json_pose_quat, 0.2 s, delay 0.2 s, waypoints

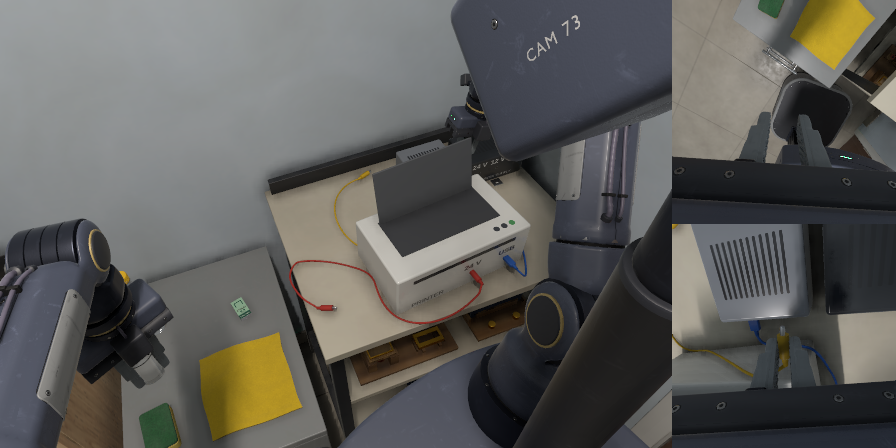R 507 -427 123, 7 21 -97, -28 -93 -22, 11. L 333 298 268, -2 1 -100, 26 -97 -1, 27. Base. Camera -61 205 825, 60 -32 -74, -54 -83 -9
{"right": {"position": [0.507, -0.427, 0.123], "rotation": [0.111, -0.983, 0.147, -0.021], "gripper": 0.011}, "left": {"position": [0.333, 0.298, 0.268], "rotation": [0.005, -0.991, -0.132, 0.008], "gripper": 0.027}, "base": [0.000, 0.000, 0.000]}

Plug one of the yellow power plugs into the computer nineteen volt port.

{"right": {"position": [0.490, -0.428, 0.098], "rotation": [0.129, -0.984, 0.125, -0.020], "gripper": 0.000}, "left": {"position": [0.332, 0.299, 0.268]}}
